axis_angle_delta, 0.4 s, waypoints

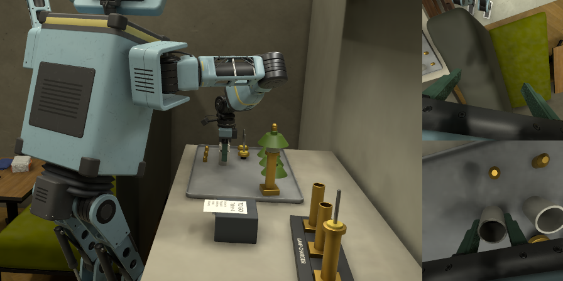R 423 -238 857, 0 0 -100, 86 50 0, 42. L 353 249 1213, 0 0 -100, 0 100 0, 110. Base. Camera -955 -1035 1382, 81 51 -28, 54 -84 4

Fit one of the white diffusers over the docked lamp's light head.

right position: 0.1 -0.1 2.7; rotation: 0.09 -0.06 -0.99 2.6; gripper: 3.8
left position: 0.0 0.0 0.0
